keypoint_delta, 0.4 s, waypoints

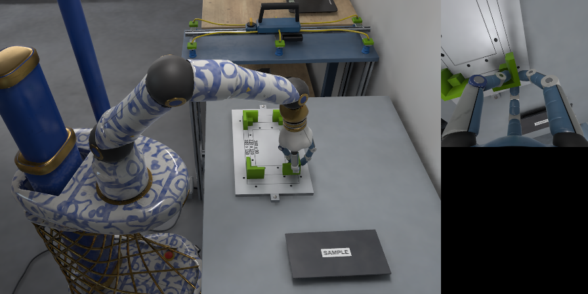R 199 830 751, 15 99 0, 72 -11 -68, 14, tips 0 -15 146, 13 7 145, -13 8 146. Base. Camera 884, -1 71 70, 100 2 0

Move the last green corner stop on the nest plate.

R506501499498500493478504511t500513494i487492492m516490489 B500500500
